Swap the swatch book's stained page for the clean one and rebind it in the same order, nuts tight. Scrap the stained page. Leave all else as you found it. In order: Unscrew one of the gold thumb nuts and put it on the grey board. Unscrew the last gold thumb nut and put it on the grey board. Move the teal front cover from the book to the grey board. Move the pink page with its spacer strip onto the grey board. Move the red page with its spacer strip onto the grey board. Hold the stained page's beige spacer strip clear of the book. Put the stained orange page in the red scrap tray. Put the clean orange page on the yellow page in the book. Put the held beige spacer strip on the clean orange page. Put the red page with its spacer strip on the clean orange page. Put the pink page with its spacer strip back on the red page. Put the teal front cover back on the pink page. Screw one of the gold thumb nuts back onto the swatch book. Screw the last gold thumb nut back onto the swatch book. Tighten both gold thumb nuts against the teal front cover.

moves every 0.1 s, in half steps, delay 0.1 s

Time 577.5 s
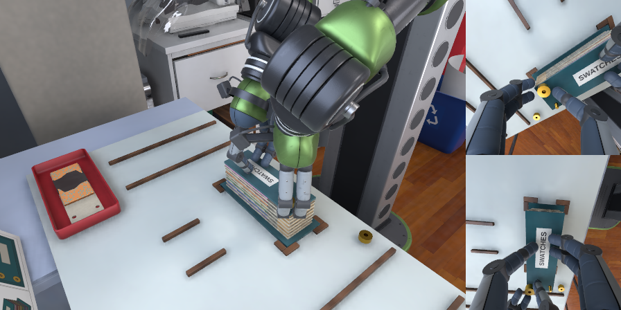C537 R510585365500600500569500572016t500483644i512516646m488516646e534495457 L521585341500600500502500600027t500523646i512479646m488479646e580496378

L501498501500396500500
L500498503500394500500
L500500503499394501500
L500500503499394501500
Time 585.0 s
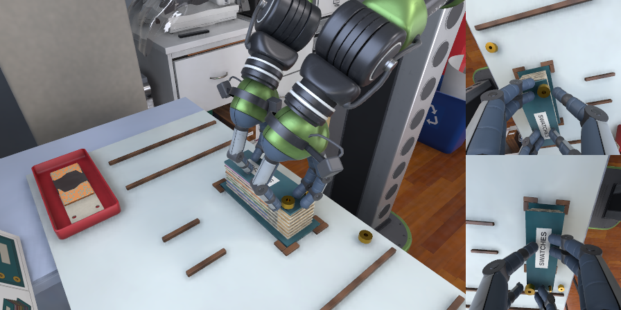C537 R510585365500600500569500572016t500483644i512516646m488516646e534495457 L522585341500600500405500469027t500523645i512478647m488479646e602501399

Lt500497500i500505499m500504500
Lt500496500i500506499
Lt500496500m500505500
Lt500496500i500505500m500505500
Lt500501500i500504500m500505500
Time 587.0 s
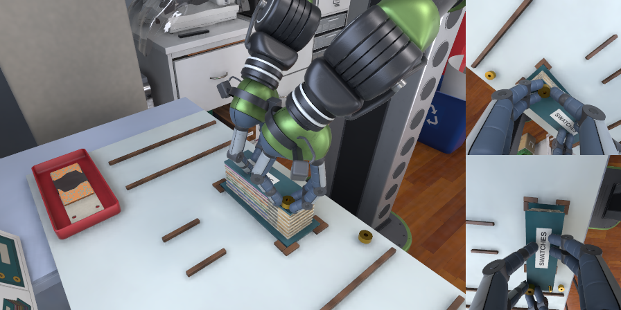C537 R510585365500600500569500572016t500483644i512516646m488516646e534495457 L522585341500600499403500526010t500518644i512491646m488491646e597501394

L500498503500590500500
L500498503500590500500
L501498501501590499500
L501498501501590499500
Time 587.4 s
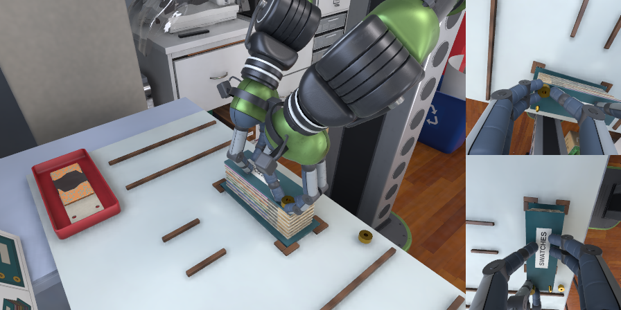C537 R510585365500600500569500572016t500483644i512516646m488516646e534495457 L522585341499600500431500573010t500518644i512491646m488491646e591499387

L503498503501590499500
L501498504500590500500
L501498504500586500500
L503498503501560499500
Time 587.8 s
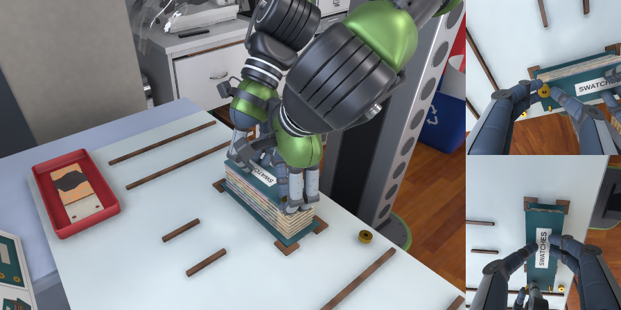C537 R510585365500600500569500572016t500483644i512516646m488516646e534495457 L521585341499600500481500598010t500518645i512491646m488491646e583497380

Lt500492497i500507497m500507497
L503498503t500491497i500508497m500508497
Lt500490496i500510496m500509496
hold
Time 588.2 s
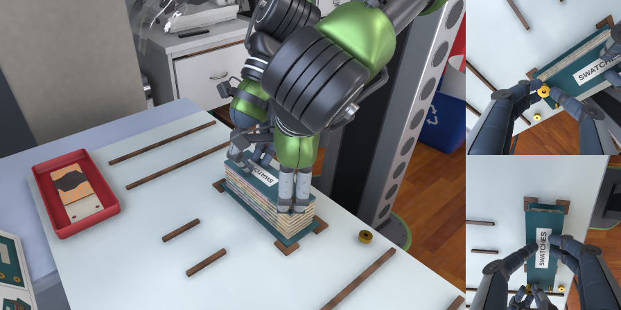C537 R510585365500600500569500572016t500483644i512516646m488516646e534495457 L521585341500600501507499600010t500517644i512490646m488491646e579495378

L501498501500500500500
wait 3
Lt500492497i500508496m500507497
Lt500497499i500504499m500503499
Lt500501500i500499500m500499500
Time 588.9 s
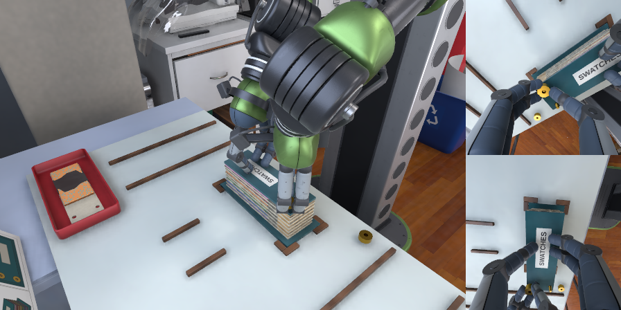C537 R510585365500600500569500572016t500483644i512516646m488516646e534495457 L521585341500600501508499600011t500518644i512490646m488490646e579495377

Lt500502500i500498500m500498500
Lt500503500i500497500m500497500
Lt500504500i500496500m500496500
Lt500505500i500490500m500490500
Lt500503501i500489500
Lt500500501i500493500
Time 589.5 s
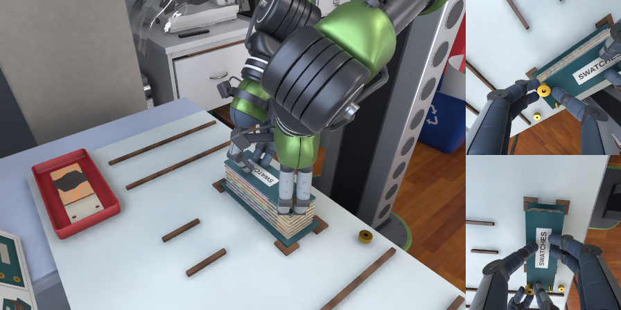C537 R510585365500600500569500572016t500483644i512516646m488516646e534495457 L522585341500600501507499600020t500522645i512484646m488485646e579495378

Li500498500
hold
Lm500499500
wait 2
L500500503500462500500
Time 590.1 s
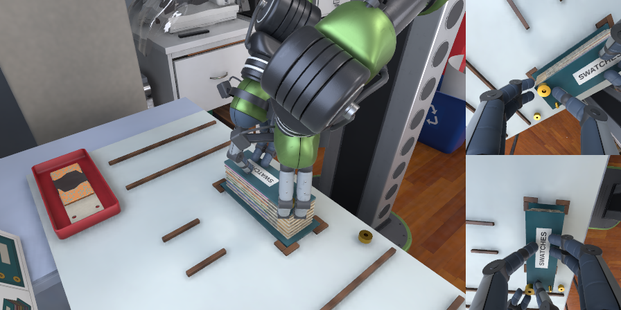C537 R510585365500600500569500572016t500483644i512516646m488516646e534495457 L522585341500600501507499600027t500522645i512478646m488479647e579495378

L500500503499426499500
L503500503499402499500
L503498503499396501500
L501498501499394501500
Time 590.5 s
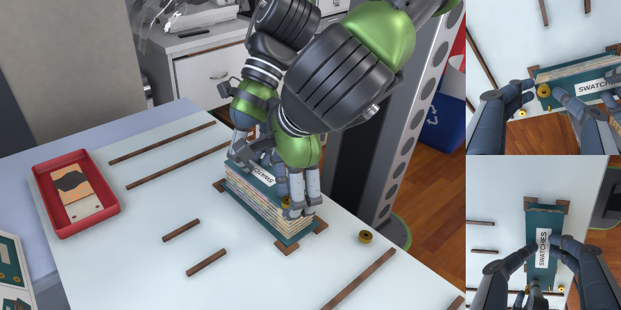C537 R510585365500600500569500572016t500483644i512516646m488516646e534495457 L522585341500600500465500594027t500522645i512478646m488478647e583497381

L501498501499394501500
L501498501499396501500
L500498503500396503500
L500498503499396501500
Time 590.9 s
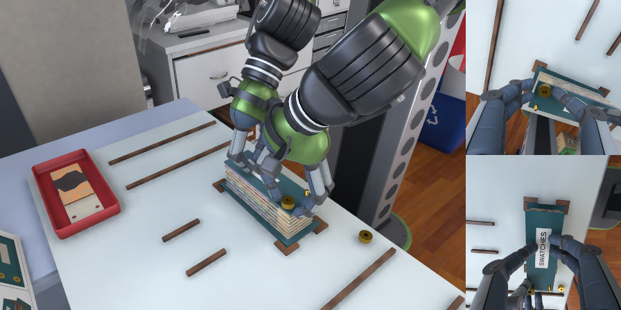C537 R510585365500600500569500572016t500483644i512516646m488516646e534495457 L522585341500600500415500553027t500522645i512478646m488478647e592500389

L500500503499394501500
L501500504499394501500
L500498503499400501500
L499496501499432501500
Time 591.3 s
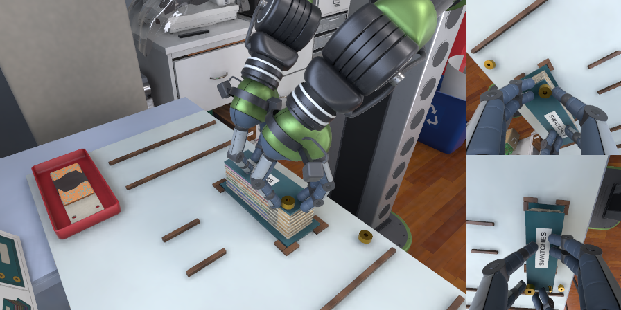C537 R510585365500600500569500572016t500483644i512516646m488516646e534495457 L522585341500600500400500491027t500522645i512478646m488478647e599501397

L497498503499466501500
hold
hold
hold
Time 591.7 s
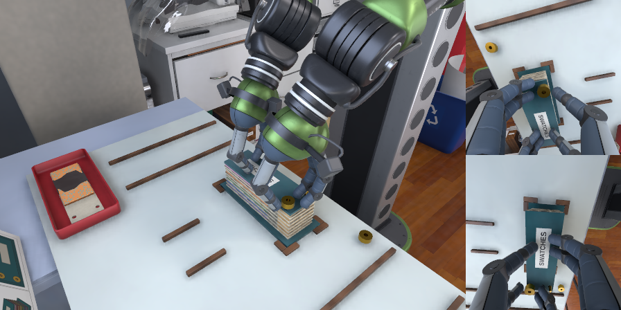C537 R510585365500600500569500572016t500483644i512516646m488516646e534495457 L522585341500600500405500469027t500522645i512478646m488478647e602501399

hold
L501498501
hold
Lt500495500i500505500m500505500
hold
Lt500495500m500505500
Lt500501500i500505500m500505500
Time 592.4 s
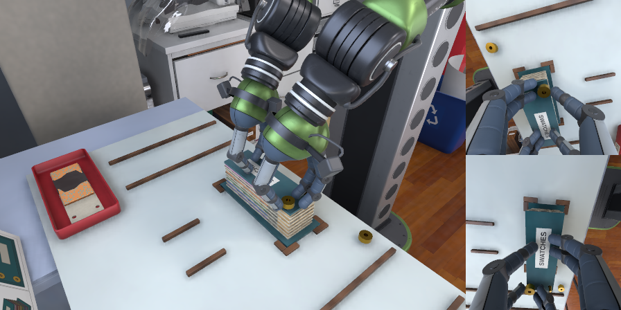C537 R510585365500600500569500572016t500483644i512516646m488516646e534495457 L522585341500600500405500469020t500519646i512482646m488482647e602501399

Lt500501500i500505500m500505500
Lm500505500
Li500505500m500505500
Li500505500m500505500
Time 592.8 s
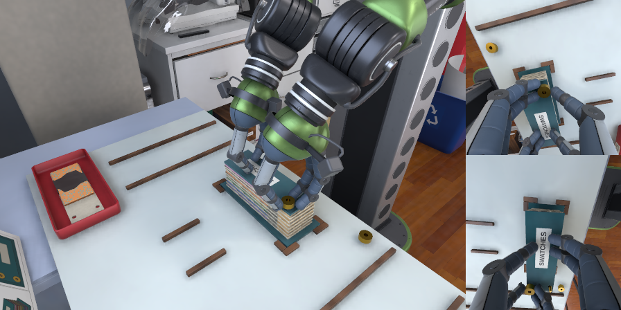C537 R510585365500600500569500572016t500483644i512516646m488516646e534495457 L522585341500600500405500469016t500520646i512487646m488487647e602501399

Li500505500m500500499
Li500505500
Lt500496499i500502499m500504499
Lt500490497i500506497m500509498
L500500503500516500500
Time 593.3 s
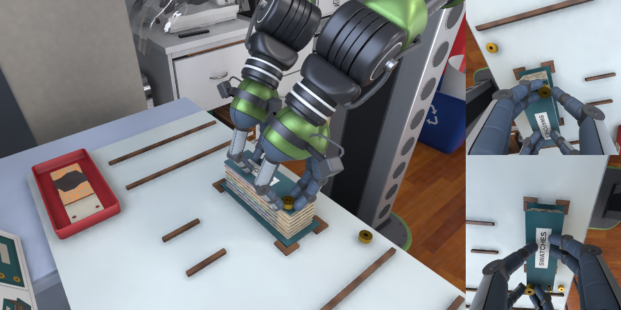C537 R510585365500600500569500572016t500483644i512516646m488516646e534495457 L522585341500600500405500469012t500519646i512490647m488489647e602501399

L501500501500546500500t500491497i500507497m500509497
L501498501500574500500t500490496i500507497m500509496
L500498500500586500500
L499498501500590503500t500489495
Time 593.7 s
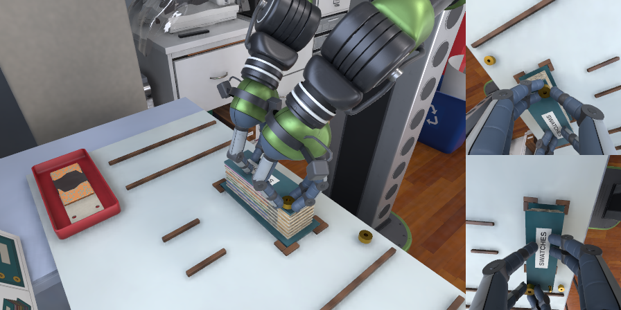C537 R510585365500600500569500572016t500483644i512516646m488516646e534495457 L522585341500600500400500498009t500518645i512492646m488491646e600501397

L499498501501590501500t500490496m500507497
L501498501501592501500t500491497
L501498501500592500500t500490497m500508497
L501498501500590500500
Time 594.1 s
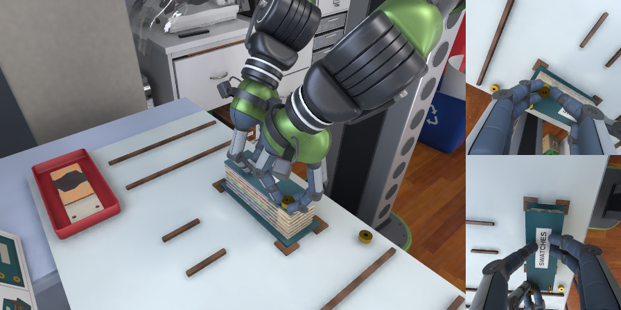C537 R510585365500600500569500572016t500483644i512516646m488516646e534495457 L522585341499600500414500551008t500516644i512491646m488492646e595500392

L500498503500590500500i500508497
L501498501501590499500t500491496i500508496m500506497
L501498501501590499500i500509496
L501498501501590499500t500489496i500510496m500508497
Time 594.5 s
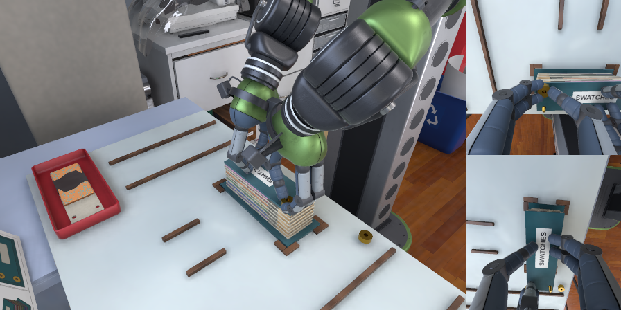C537 R510585365500600500569500572016t500483644i512516646m488516646e534495457 L522585341499600500455500589004t500515644i512492646m488494645e588499384

L501498501500590500500
L501496501500572500500t500488495
L500498500501544499500i500510496m500507497
Lt500490496i500509496m500506497
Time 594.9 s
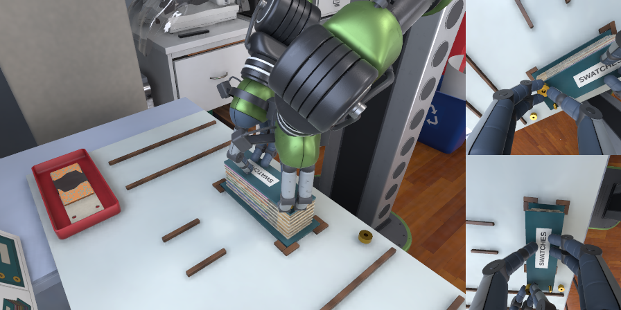C537 R510585365500600500569500572016t500483644i512516646m488516646e534495457 L522585341499600501503500600002t500513644i512493646m488496645e581496379

Lt500489496i500510496m500507497
hold
hold
Lt500495498i500504498m500503498
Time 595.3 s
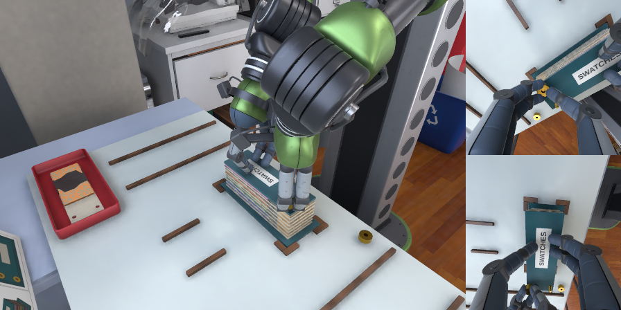C537 R510585365500600500569500572016t500483644i512516646m488516646e534495457 L522585341500600501508499600001t500513643i512493646m488496645e579495377

Lt500501500i500499500m500499500
Lt500502500i500497500m500497500
Lt500503500i500496500m500496500
Lt500504500i500495500m500495500
Lt500509501i500489500m500486501
Lt500509501i500490500m500485501
